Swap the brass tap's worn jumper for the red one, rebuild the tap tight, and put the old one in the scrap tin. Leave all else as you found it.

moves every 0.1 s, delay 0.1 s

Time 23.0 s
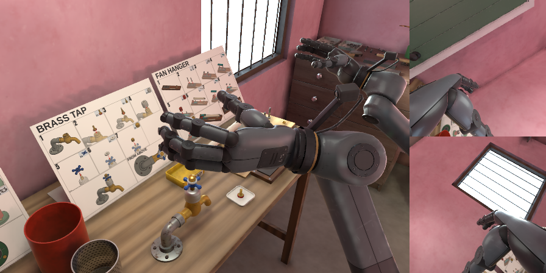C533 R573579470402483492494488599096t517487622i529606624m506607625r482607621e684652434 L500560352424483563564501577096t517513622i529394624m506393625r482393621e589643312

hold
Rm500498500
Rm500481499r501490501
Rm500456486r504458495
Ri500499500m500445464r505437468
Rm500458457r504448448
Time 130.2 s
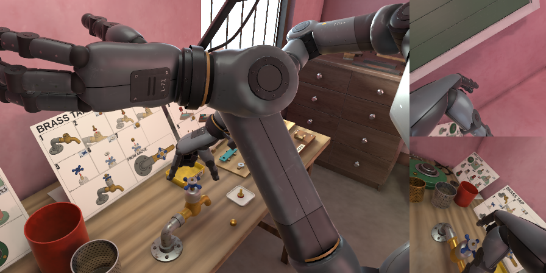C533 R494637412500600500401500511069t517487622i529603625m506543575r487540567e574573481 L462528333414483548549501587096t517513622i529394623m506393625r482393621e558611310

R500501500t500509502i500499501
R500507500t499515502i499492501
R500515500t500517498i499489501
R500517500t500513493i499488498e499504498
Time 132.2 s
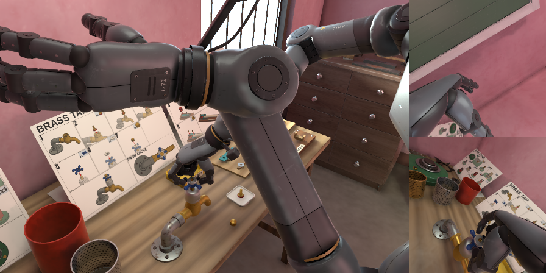C533 R494644412500600500401500511017t517522608i526569609m506543575r487540567e573576480 L462528333414483548549501587096t517513622i529394623m506393625r482393621e557612310

Rt500503500i500495500
Rt500503500i500495500
Rt500503500i500495500
Rt499500500i500499500
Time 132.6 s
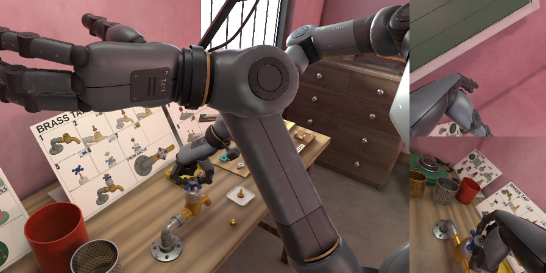C533 R494644412500600500401500511011t518526608i525564609m506543575r487540567e573576480 L462528333414483548549501587096t517513622i529394623m506393625r482393621e557612310

Rt500500499i500498498m500500499r500500499
R501500500t501503498i500496497m500500497r500500497
R501496500
R501489500t500502499i500497499m500500497r500500497
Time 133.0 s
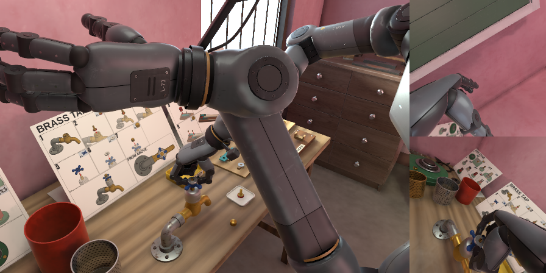C533 R494644412500600500401500511010t518527607i525563608m506544573r487540564e573576480 L462528333414483548549501587096t517513622i529394623m506393625r482393621e557612310

R500481509500498503500i500496499m500500497r500500497
R498477522500493508500t500501500m500500497r500500497
R496489531500490511500t500502500m500500497r500500497
R496509534501488512500i500496498m500500497r500500497
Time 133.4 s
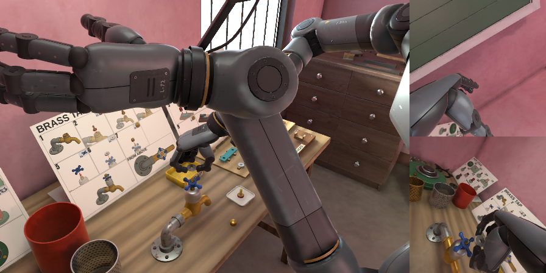C533 R493636418492600500400492505009t517527607i525563609m506544569r487540561e577572484 L462528333414483549549501587096t517513622i529394623m506393625r482393621e557612310

R497529529501487511500t501503499i500495498m500500497e525506510
R497542520502485509500t501504498i500494498m500500497r500501498
R498549513503484504500m500500497
R499552508503484498500t501505498i500494497m500501498r500501499
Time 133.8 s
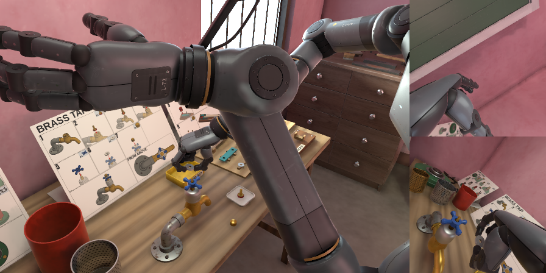C533 R491652430479598500404479481008t517528607i525562609m506544565r487541558e588576488 L462528334414483549549501587096t517513622i529394623m506393625r482393621e557612310

R499550505502484493500t501506498i499492497r500501499
R498547503501486490500m500501499
R497543502501488488500
R498541501501489489500
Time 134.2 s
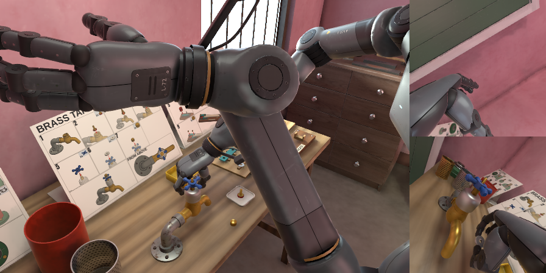C533 R491671431490599499408490462008t517528607i525561609m506545564r487542557e582579484 L462528334414483548549501587096t517513622i529394623m506393625r482393621e557612310

R498530501501493492500
R500518501501497496500r500501499
R500508501t501503499i500497499
R501504500t500499500i500500501r500499500
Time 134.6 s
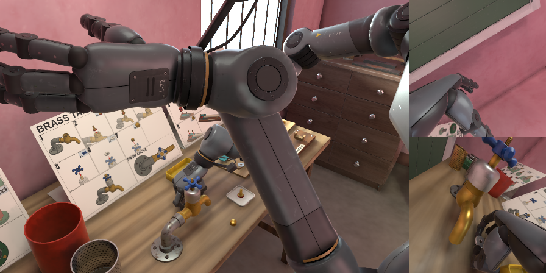C533 R490682432500600500411500454008t517528608i525561609m506545564r486543557e571578477 L462528333414483548549501587096t517513622i529394623m506393625r482393621e557612310

Ri500501500r500499501
R500501500t500498500i500501500
Rt500498500i500502499
Rt500496500i500503500
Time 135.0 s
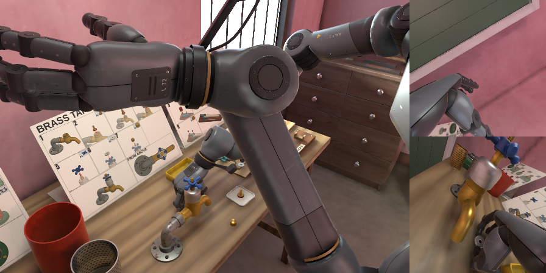C533 R490683432500600500411500454011t517526608i525563609m506545564r487542557e571578477 L462528334414483548549501587096t517513622i529394623m506393625r482393621e557612310

Rt500491501i501511500m500499505r500499504
Rt501490501i501512500m500498507r500499505
Rt501492500i501511499m500498508r500499505
Rt501495499m500500506r500499505
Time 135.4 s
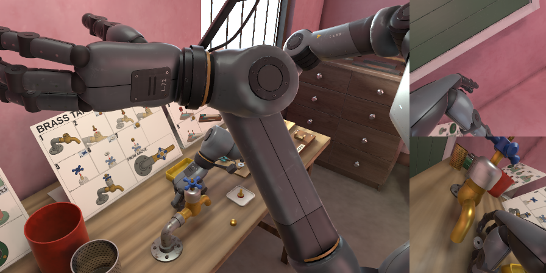C533 R490683432500600500411500454024t517518608i526574609m506543569r487541561e571578477 L462528334414483548549501587096t517513622i529394623m506393625r482393621e557612310

R500496500t500501500i500499500m500501505r500499505
R501487500500501501500t500503500i500497500m500501502r500500503
R501476499499504505500t500506499i500494499m500500499r500500499e514494513
R502465498499507509500t500508498i499493498m500500497r500500497e527500518
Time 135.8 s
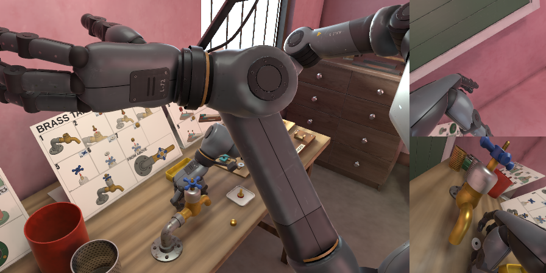C533 R490678431497600500410497456023t518519607i526573608m506544574r487540566e574577480 L462528333414483548549501587096t517513622i529394623m506393625r482393621e557612310

R503458498499510511500t500499500i500500501m500500501r500500501e534504519
R502454499499512512500t500501500i500499500m500500501r500500501e534505516
R501452497498513510500t500498501i500502501m500500502r500500502e526499513
R501451494497514507500r500500501e515492510
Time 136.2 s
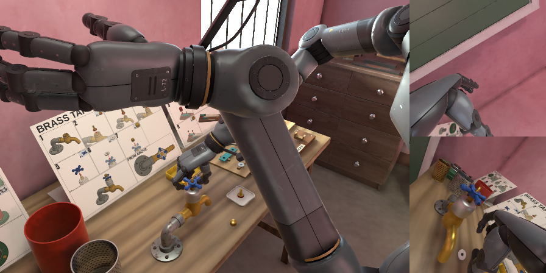C533 R491661431482598500406483470020t518521607i526571608m506544574r487540566e584578486 L463528334414483549549501587096t517513622i529394623m506393625r482393621e558612310

R501451490497515502500
R501451486497515496500
R502459479498514491500
R504470470499512488500
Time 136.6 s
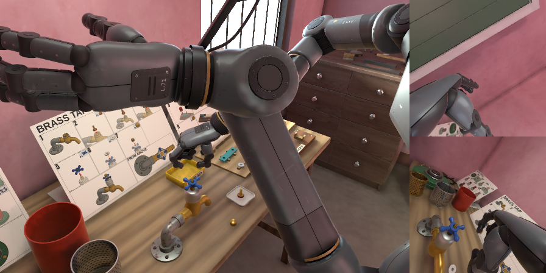C533 R492639425484599499401484494021t517520607i526572609m506544574r487540567e585570489 L462528334414483548549501587096t517513622i529394623m506393625r482393621e558612310

R505488467500510487500
R504507470500508489500e471506481
R503519479500506493500
R501522491
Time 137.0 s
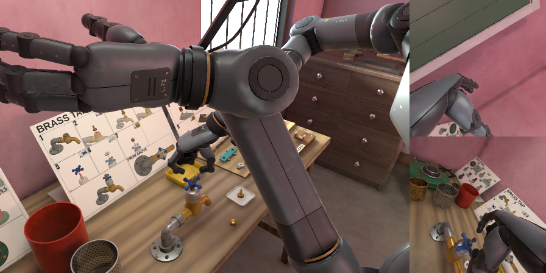C533 R494638413498600500400498506021t517520607i526572609m506544574r487540567e576571483 L462528333414483548549501587096t517513622i529394623m506393625r482393621e558612310

R501518499
R501511500500500500500
R500506500t500505500i500496500
R500503499
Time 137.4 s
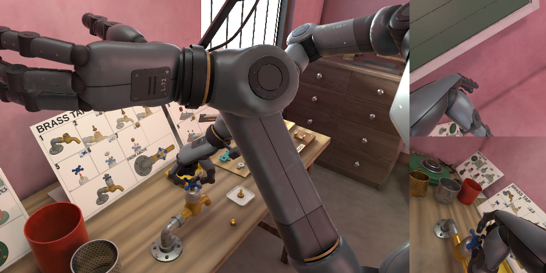C533 R494645412500600500400500508021t517521607i526572609m506544574r487540567e574575480 L462528334414483548549501587096t517513622i529394623m506393625r482393621e557612310

Ri500496500
R500501500t500502500i500496500
Ri500496500
Rt500502500i500496500
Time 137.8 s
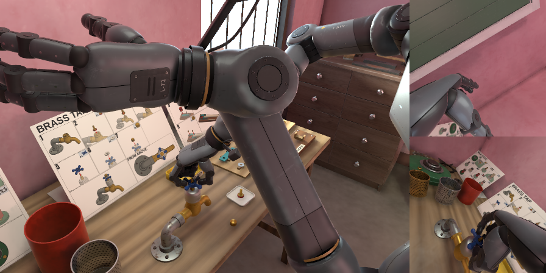C533 R494645412500600500400500508013t518526608i526566609m506544574r487540567e574575480 L462528333414483548549501587096t517513622i529394623m506393625r482393621e557612310

Rt500503500i500496500
Rt500503500i500501500
Rt500503500
Rt500499500i500499500
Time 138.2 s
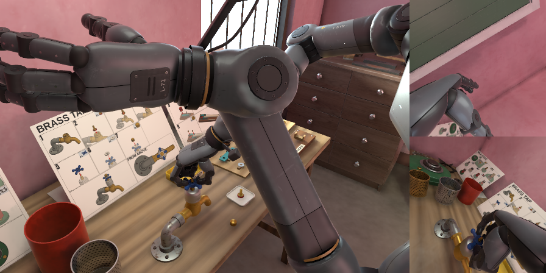C533 R494645412500600500400500508009t518528608i526565609m506544574r487540567e574575480 L462528333414483548549501587096t517513622i529394623m506393625r482393621e557612310

Rt500501499i500495499m500500499r500500499
Rt500504498i499493498m500500497r500500497
Rt500503499
Rm500500497r500500497
Ri500497499m500500497r500500497
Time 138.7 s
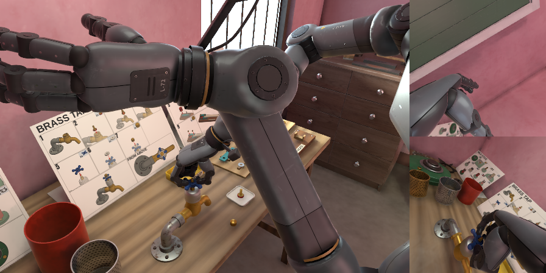C533 R494645412500600500400500508008t517529607i525563609m506544572r487540564e574575480 L462528333414483548549501587096t517513622i529394623m506393625r482393621e557612310

Rt501502499m500500497r500500497
Rm500500497
Rr500501498
R501495500
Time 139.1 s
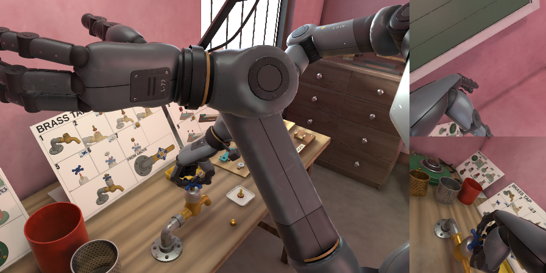C533 R494645412500600500400500508008t517529607i525563609m506544568r487540561e574575480 L462528333414483548549501587096t517513622i529394623m506393625r482393621e557612310

R501488500
R498478503499499501500m500501499
R493471508497497503500
R485469516495495506500
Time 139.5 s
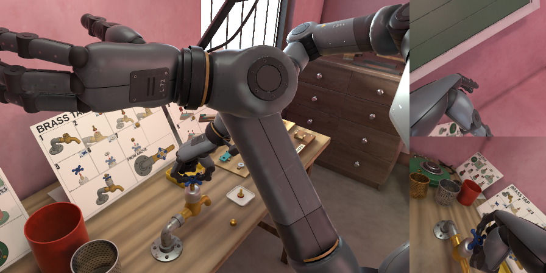C533 R494641413499600499400499507008t518529607i525563609m506544567r487541560e574573481 L462528333414483548549501587096t517513622i529394623m506393625r482393621e557612310

R478472523492493509500e515479516
R472483529491491510500e517486514
R469497532491490511500e516498509
R472516529492490511500t500503499i500496498m500500499r500501499e509509502
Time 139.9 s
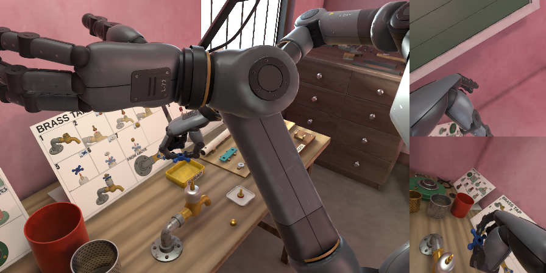C533 R483629423487598487401486496008t518529607i525563609m506545567r487541560e581566488 L462528334414483549549501587096t517513622i529394623m506393625r482393621e557612310

R476532523495489509500i500495498m500500498r500501498e503520495
R483544516498489506500t500504499e497525490
R488548511502489503500i500494497m500500498r500501498
R491551507506489499500t501506499
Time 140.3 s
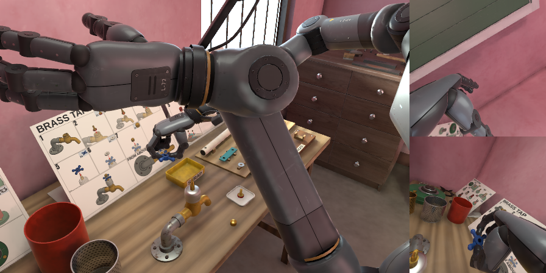C533 R473644432480595478405475481008t517529607i525562609m506545565r487542558e579574485 L462528334414483549549501587096t517513622i529394623m506393625r482393621e557612310

R493551504508489496500t501506498
R495550502510490494500t501507498i499493497
R496548500511491492500
R498545500511492491500
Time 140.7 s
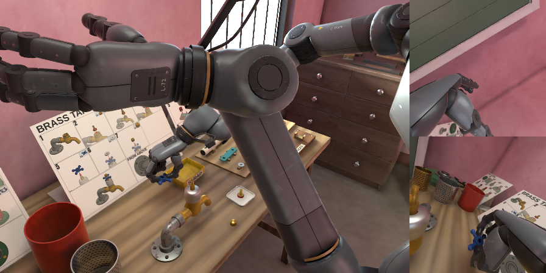C533 R470666433489599488408485463008t516529607i525562609m506545564r486543557e565574473 L462528334414483548549501587096t517513622i529394623m506393625r482393621e557612310

R498542501510493492500
R498531501507495494500
R498517500504497497500t502506498
R500508501t501503499i500497498
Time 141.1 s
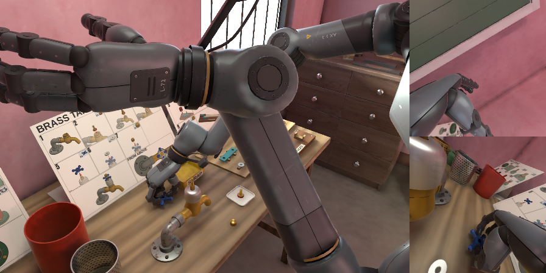C533 R470681434499600498411499454008t516529607i525562609m506545564r486543557e555573460 L462528333414483548549501587096t517513622i529394623m506393625r482393621e557612310

R502505501t500499500i500501500
hold
Rt500498500i500502500
Rt500497500i500502500
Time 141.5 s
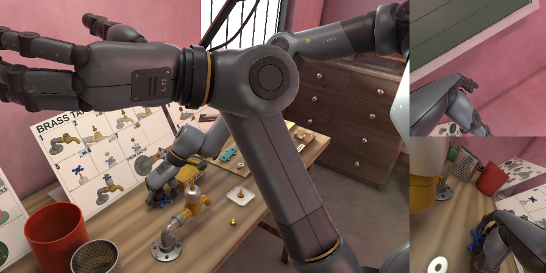C533 R470683434500600500412500453009t516528607i525564609m506545564r486543557e554574458 L463528334414483548549501587096t517513622i529394623m506393625r482393621e557612310

Rt500496500i500503500
Rt500492500i501510500m500499504r500498504
Rt501493501i501511501m500500506r500498506
Rt501497500i501510500m500500506r500498507
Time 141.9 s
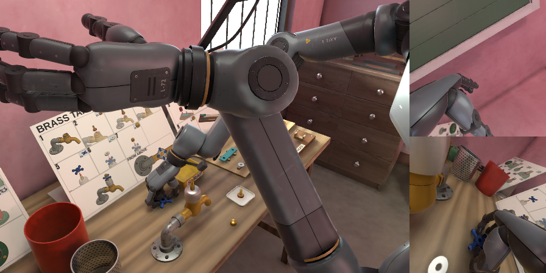C533 R470683434500600500411500453018t516522607i526569608m506544566r487542559e554574458 L462528334414483549549501587096t517513622i529394623m506393625r482393621e557612310

Rt501500500m500500506r500499505
R500495499m500500505r500500504
R500486499500501501500t500502500i500498500r500500502
R502479498500502504500t500504499i499494499m500500499r500500499
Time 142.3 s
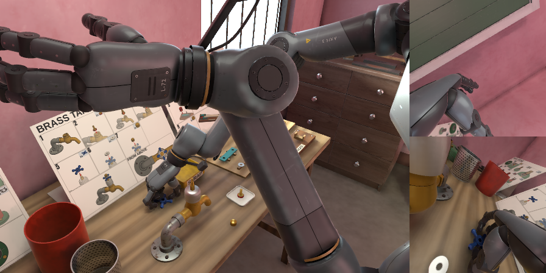C533 R470681434500600500411500454023t517520607i527576608m506544573r487540565e555572461 L462528333414483548549501587096t517513622i529394623m506393625r482393621e557612310

R505474497499503507500t500507499i499491499m500500497r500500497
R505470497499505510500t500498501i500501501m500500501r500500501e537515534
R506466495499507513500i500502501e544523530
R509462492498508515500e549531524
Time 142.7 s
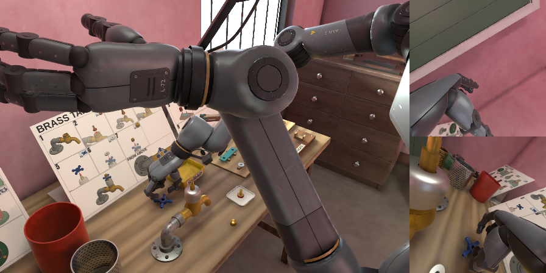C533 R471670432489599500409489459018t517523607i526571608m506544573r487540565e569578475 L462528334414483549549501587096t517513622i529394623m506393625r482393621e558612310

R514458490498509514500t500498500e547526519
R518455486497511512500e539517514
R520456481497512505500
R522458477496512497500
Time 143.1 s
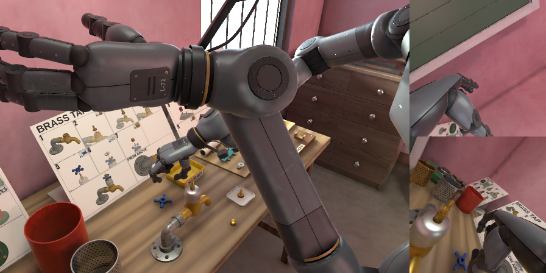C533 R477651427471596499408472473022t517520608i526573609m506544574r487540566e585584482 L462528334414483549549501587096t517513622i529394623m506393625r482393621e558612310

R523463475497511491500
R523470475498510486500
R522476476498508484500
R523481476499507483500
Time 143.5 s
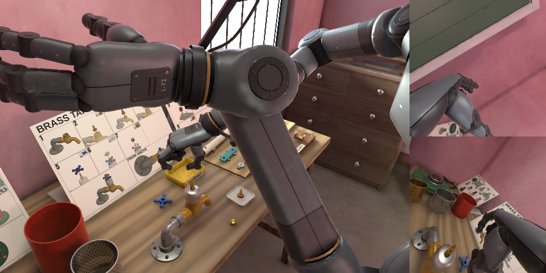C533 R486637419481598500403481488022t517520608i526573609m506544574r487540566e583579484 L462528333414483548549501587096t517513622i529394623m506393625r482393621e558612310

R519490480500505487500
R513499486500503492500
R507504493500502495500
hold
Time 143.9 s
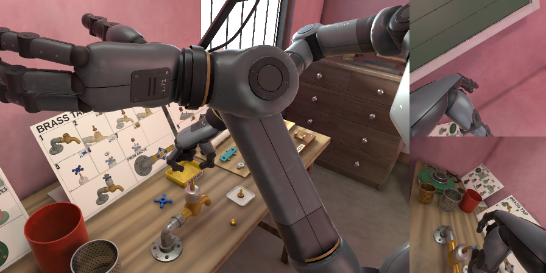C533 R494632411498600500400498496022t517520608i526573609m506544574r487540566e578576483 L462528333414483548549501587096t517513622i529394623m506393625r482393621e558612310

hold
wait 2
Rt500499502i500502503m500500502
Rt500493509i501510512m500502516
Rt500482515i502522516m500514536
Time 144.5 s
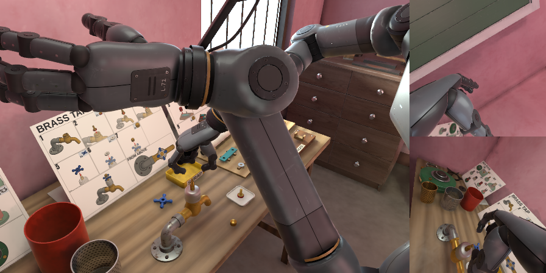C533 R495633411500600500400500497022t517520608i526573609m506544575r487540566e577576482 L462528333414483548549501587096t517513622i529394623m506393625r482393621e558612310

Rt500474512i502529509m500545545
Rt500475505i502518503m500559532
Rm500548513
Rt500493499m500522502
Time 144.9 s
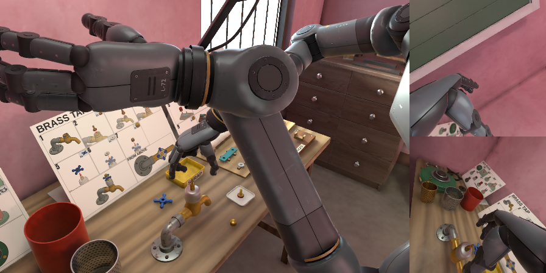C533 R495633411500600500400500497090t517491623i529603624m506593625r487540566e577576482 L462528334414483548549501587096t517513622i529394623m506393625r482393621e558612310

Ri500503499m500508499
hold
Rt500501500i500499500m500500499
R500506500t500506502i499491501m500495500
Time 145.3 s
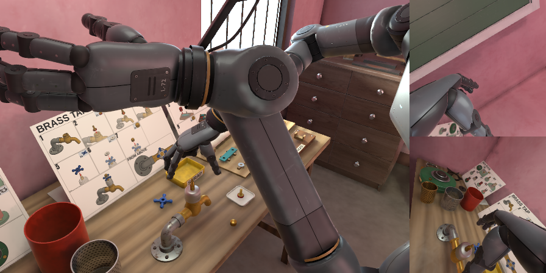C533 R495633411500600500400500497096t517488622i529605624m506606625r487540566e577576482 L462528333414483548549501587096t517513622i529394623m506393625r482393621e558612310

R500514500t500510501i499490501m500493500
R500520500t500514501i499488500m500489500
R500523500t500513500i499488500m500488500e501509496
R500525499t500511500i499494500m500487500e501509496
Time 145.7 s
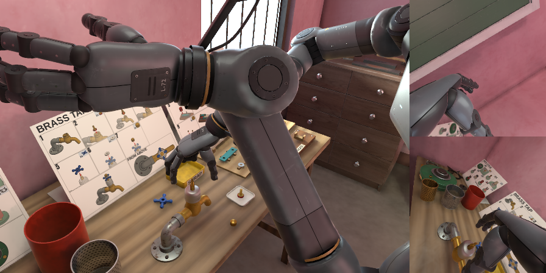C533 R495638411500600500400500497082t517498624i528594625m506599624r487540566e577578481 L462528333414483548549501587096t517513622i529394623m506393625r482393621e558612310

R500526499t500505500i500495500m500495500e501511495
R500522500t500503500m500495500e502510496
R500515500t500504500m500499500
R500508500t499500500i500499500
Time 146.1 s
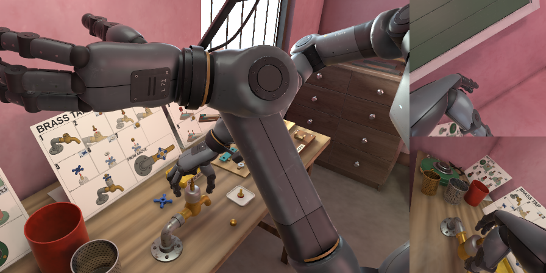C533 R495649411501600500400501497063t517507624i527586625m506588624r487540566e578583479 L462528333414483548549501587096t517513622i529394623m506393625r482393621e557612310

R501504500t500504500i499495500m500495500
Rt500504500
R500500500i499495500m500495500
Rt500504500i500495500m500495500
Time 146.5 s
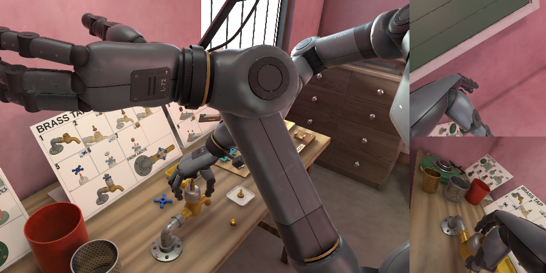C533 R495651411500600500400500497055t517511624i527582625m506584624r487540566e578584478 L462528333414483548549501587096t517513622i529394623m506393625r482393621e557612310

Rt500504500i500495500m500495500
Ri500495500m500495500
Rt500504500i500495500m500495500
Rt500504500i500495500m500495500
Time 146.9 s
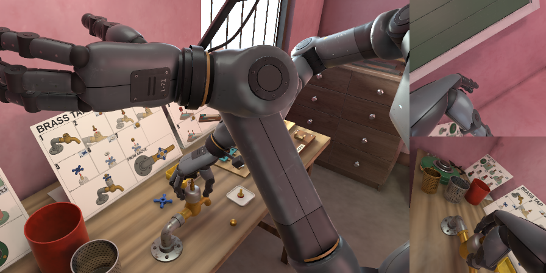C533 R495651411500600500400500497044t517516624i526575625m506577624r487540566e578584478 L462528333414483548549501587096t517513622i529394623m506393625r482393621e557612310

Rt500504500i500500501m500501500
Rt500504500i500501500m500501500
Rt500504500
Rt500505500
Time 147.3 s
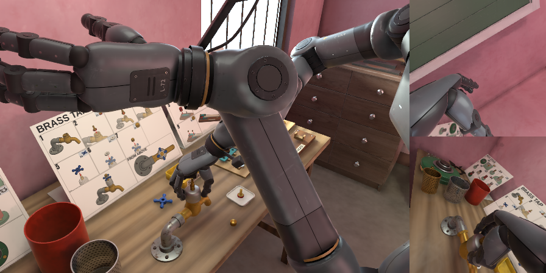C533 R495651411500600500400500497039t517520624i526575625m506577625r487540566e578584478 L462528333414483548549501587096t517513622i529394623m506393625r482393621e557612310

Rt500501500i500499500m500499500
Rt500504499i500496499m500496499r500500499
Rt500508498i499493499m500494499r500500497
Rt501511498m500494499
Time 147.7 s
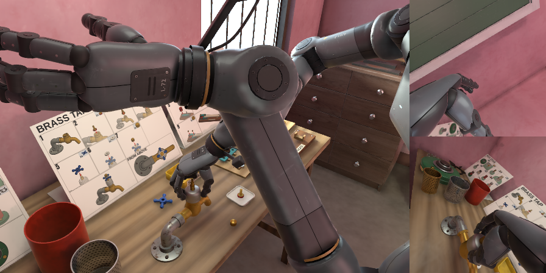C533 R495651411500600500400500497037t517522624i526574624m506577625r487540566e578584478 L462528333414483548549501587096t517513622i529394623m506393625r482393621e557612310

Rt501511498r500500497
Rt501512497i500494499m500494498r500500497
R500495500i499493499m500493498
R500487500r500500497
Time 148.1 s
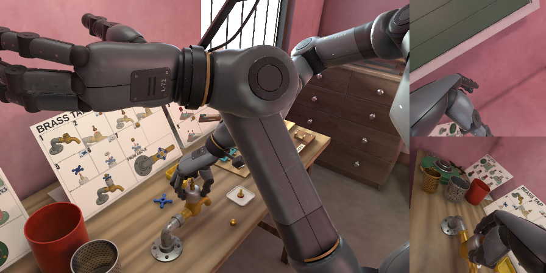C533 R495651411500600500400500497035t517523623i526573625m506576624r487541562e578583479 L462528333414483548549501587096t517513622i529394623m506393625r482393621e557612310

R500479500t501512498
R500474501r500501497
R501471500
R501470500e497484506
